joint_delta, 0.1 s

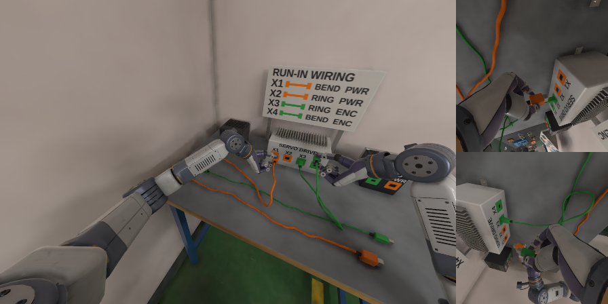R joints 43 34 -15 111 68 -91 172, 595 -157 177, 64 76 -11, -9 -6 -99, 5, tips 18 32 125, 16 59 126, 6 45 63, -10 43 56, -22 42 51. L joints 58 23 -50 85 72 -65 160, 666 -22 94, 42 -90 -9, 2 -9 100, 7, tips 16 -32 124, 15 -64 125, 7 -45 63, -10 -43 56, -22 -42 51. Torso joints 630. Base. Head 16 36. Camera 134 24 498, 78 22 -59, 28 -96 0

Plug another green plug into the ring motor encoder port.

R500500500500501500500495t503520493i503482493m500500500r500500500l500500500 L493474489476480518499493t503464483i507535482m500500500r500500500l500500500 B500500500
